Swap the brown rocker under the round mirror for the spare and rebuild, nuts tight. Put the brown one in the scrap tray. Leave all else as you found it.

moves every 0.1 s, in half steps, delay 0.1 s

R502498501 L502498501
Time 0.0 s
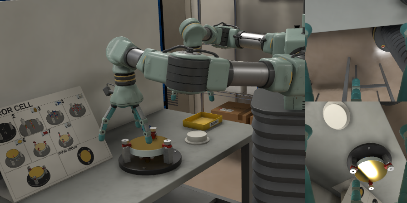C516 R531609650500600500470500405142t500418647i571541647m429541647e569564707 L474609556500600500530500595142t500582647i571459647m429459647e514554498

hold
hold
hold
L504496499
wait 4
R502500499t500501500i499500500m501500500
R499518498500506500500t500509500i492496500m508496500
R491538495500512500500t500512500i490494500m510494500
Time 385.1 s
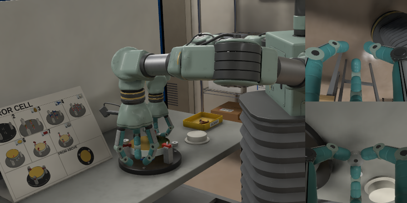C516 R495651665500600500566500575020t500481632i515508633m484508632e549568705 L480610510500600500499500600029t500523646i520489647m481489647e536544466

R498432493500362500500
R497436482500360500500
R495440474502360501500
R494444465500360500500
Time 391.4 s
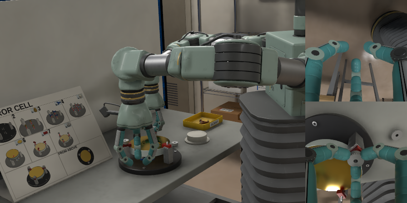C516 R491639644500600500599500484019t500481632i515508632m484508632e538569695 L480610510500600500499500600029t500523646i520489647m481489647e536544466

R500498500500650500500
R500498500500650500500
R500498500500650500500
R499498502500650500500
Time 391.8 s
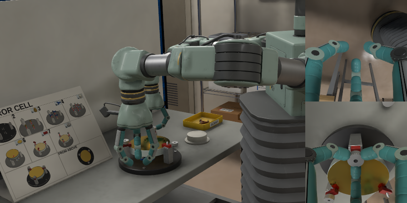C516 R491639644500600500554500416020t500481632i516508632m484509632e539574696 L480610510500600500499500600029t500523646i520489647m481489647e536544466

R499498502500650500500
R501498502500650500500
R502498501500650500500
R502498501500644500500t500503499i493497497m506496497
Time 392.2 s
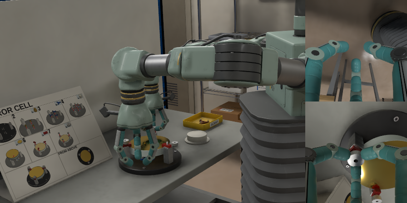C516 R490639644500600500474500403020t500481632i516508632m485509632e539579696 L480610510500600500499500600029t500523646i520489647m481489647e536544466

R502498501500616500500t500501500i497499499m502498499
R501498502500582500500t500499500i501500500m500501500
R501498502500546500500t500498500i502501500m498501500
R502500501t500497499i502502499m497502499
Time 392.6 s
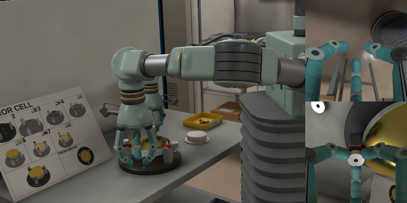C516 R490639644500600500428500431023t500480632i518508633m484510632e540582695 L480610510500600500499500600029t500523646i520489647m481489647e536544466

Rt500496500i503503500m496502500
Ri504504500m496502500
Rt500497501i503503500
hold
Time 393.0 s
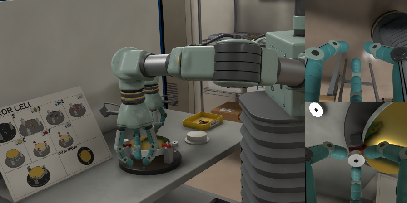C516 R490640645500600500425500433032t500476632i521512633m480512632e540582695 L480610510500600500499500600029t500523646i520489647m481489647e536544466

R504496499500474500500
R504496499500430500500
R504496501500388500500e492470498
R502498501500362500500
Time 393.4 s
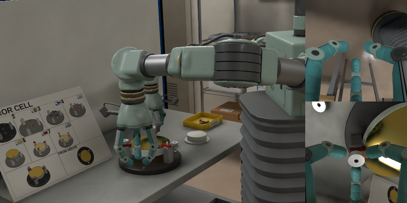C516 R490640644500600500448500415033t500475633i522512632m479512632e540580696 L480610510500600500499500600029t500523646i520489647m481489647e536544466

R502498501502354501500
R502498499500352500500
R504498499500352500500
R504498499500350500500
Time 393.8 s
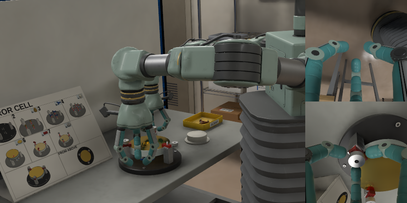C516 R490640644500600500527500404033t500475633i522512632m479512632e539575696 L480610510500600500499500600029t500523646i520489647m481489647e536544466

R504498499500350500500
R502496501500350500500
R502496499500352500500
R502496499500352500500
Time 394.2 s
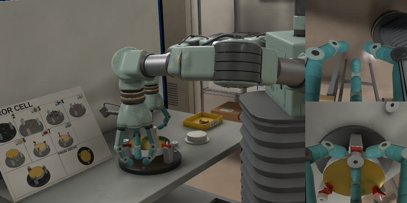C516 R491640645500600500590500456033t500475633i522512632m479512632e539571696 L480610510500600500499500600029t500523646i520489647m481489647e536544466

R502496499500350500500
R502496499500350500500
R502498501500350500500
R502498501498352499500
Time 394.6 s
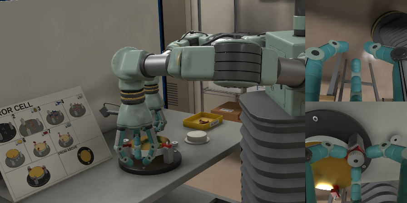C516 R491640644500600500593500537033t500475633i522512632m479512632e538567695 L480610510500600500499500600029t500523646i520489647m481489647e536544466

R502498501498352499500
R502498501498352499500
R504498501499350502500e494476492
R504498501499350502500
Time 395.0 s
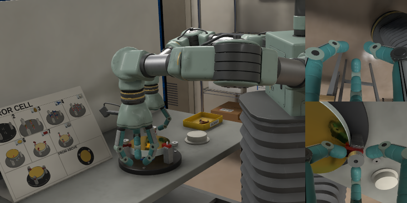C516 R491640644501600500535500594033t500475633i522512632m479512632e538564694 L480610510500600500499500600029t500523646i520489647m481489647e536544466

R502496499499350502500
R502496499500350500500
R502496499500350500500
R502496499500350500500
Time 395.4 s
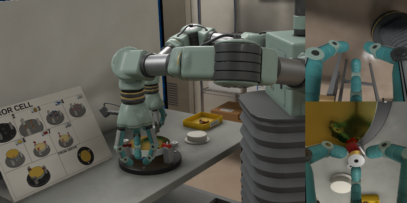C516 R491640644500600500444500583033t500475633i522512632m479512632e537560694 L480610510500600500499500600029t500523646i520489647m481489647e536544466

R502496499500352500500
R502496499500352500500
R502498501500370500500t500506500i496498500m504498500
R502498501500400500500
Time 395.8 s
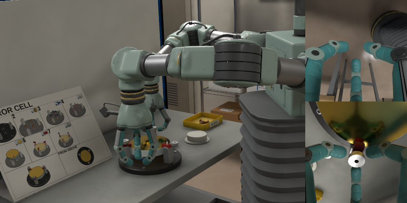C516 R491640644500600500404500527032t500476633i521512632m479512632e537557693 L480610510500600500499500600029t500523646i520489647m481489647e536544466

R502498501500438500500i496498500
R502496501500468500500t500503500i496498500m504498500
Rt500503500i496498500m504498500
Rt500501500i496498500
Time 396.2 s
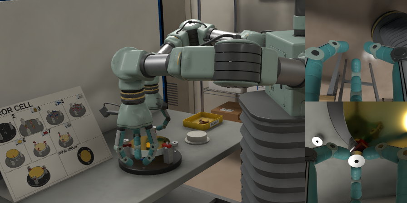C516 R491640644500600500400500499022t500481633i517510633m483510633e537556692 L480610510500600500499500600029t500523646i520489647m481489647e536544466

Rt500501498i497498498m502499498
Rt500503497i494496496m506497496
R502498499500508500500t500506496i491495494m508495494
R502498499500546500500i492495494
R502496499500592500500t500505497m508496495
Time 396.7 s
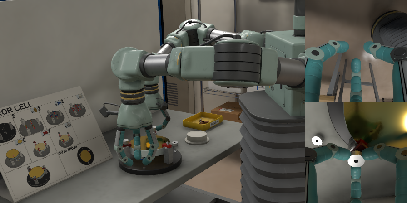C516 R491640644500600500400501505020t500482632i516509632m484509632e537556692 L480610510500600500499500600029t500523646i520489647m481489647e536544466

R504496499501628502500
R504496499502642501500
R502496499500648500500
R502496501500650500500e499516502
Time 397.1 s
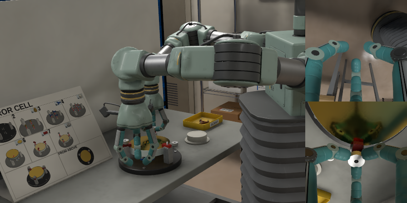C516 R491640644500600500429500571020t500482632i516508632m485509632e537559693 L480610510500600500499500600029t500523646i520489647m481489647e536544466

R502496501499650502500
R502496501501650502500
R502496501500648500500
R502496501500650500500
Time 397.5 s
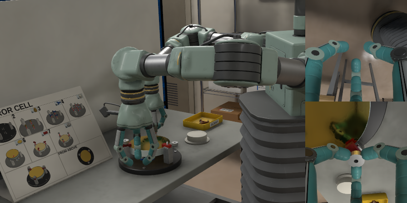C516 R491640644500600500506500600020t500482632i516508632m485509632e537562694 L480610510500600500499500600029t500523646i520489647m481489647e536544466

R502496501500650500500i492497495m506495495
R502496501500650500500
R502496501500650500500
R502496501500650500500
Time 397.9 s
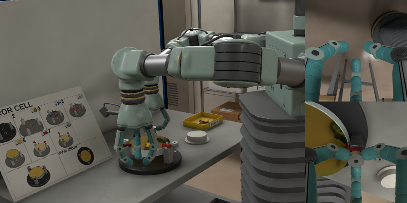C516 R491640644500600500578500563020t500482632i516508632m485509631e538566695 L480610510500600500499500600029t500523646i520489647m481489647e536544466

R502496501502650501500
R502498501502650501500
R502498501500648500500e500520500
R502496501500648500500
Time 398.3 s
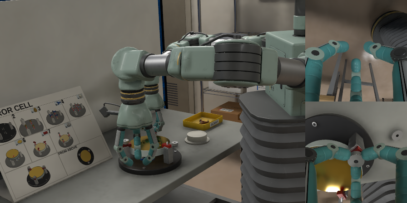C516 R490640644500600500599500484020t500482632i516509632m484509631e538570695 L480610510500600500499500600029t500523646i520489647m481489647e536544466

R502496501500650500500
R504498501500650500500
R504498501500650500500
R504496501500650500500
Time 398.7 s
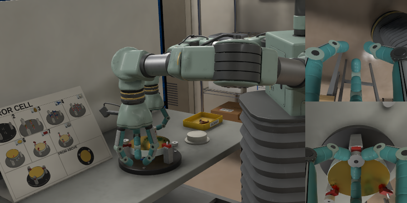C516 R490640644500600500554500416020t500482632i516509632m484509631e539573696 L480610510500600500499500600029t500523646i520489647m481489647e536544466

R504496501500650500500
R504496501500650500500
R504496501500650500500
R502496501500644500500t500503499i494498497m505496497
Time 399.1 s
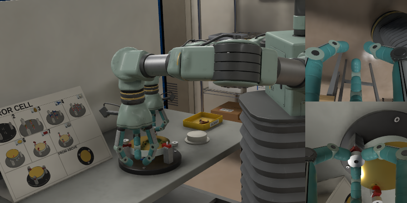C516 R491640644500600500474500403020t500482632i516509632m484509631e539578696 L480610510500600500499500600029t500523646i520489647m481489647e536544466

R504498501500616500500t500501499i498499499m502498499
R504498499500582500500t500499500i501500500m499500500
R504498499500544500500t500498500i502501500m498501500
R504498499500520500500t500496500i502501500m497501500
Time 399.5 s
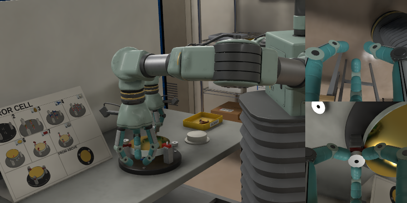C516 R491640644500600500428500431023t500481632i517509632m483510632e540582695 L480610510500600500499500600029t500523646i520489647m481489647e536544466

Rt500495500i503502500m496502500
hold
Rm498501500
Rt500499500i502501500
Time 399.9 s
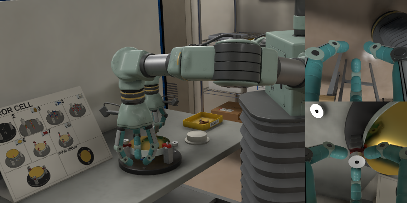C516 R491640645500600500426500433031t500476632i520511632m479512632e540582695 L480610510500600500499500600029t500523646i520489647m481489647e536544466

R501498498500476500500i501501500
R501498498500430500500m499501500
R500496500500388500500t500499501
R502496501499362502500
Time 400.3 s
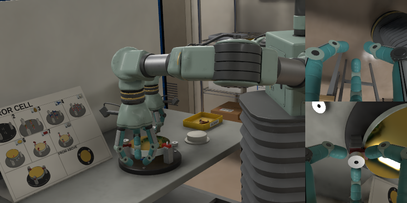C516 R491640644500600500448500415033t500476632i521512632m479512632e539580695 L480610510500600500499500600029t500523646i520489647m481489647e536544466

R504496501499354502500
R504498499500352500500
R502496499500352500500
R502496499500352500500
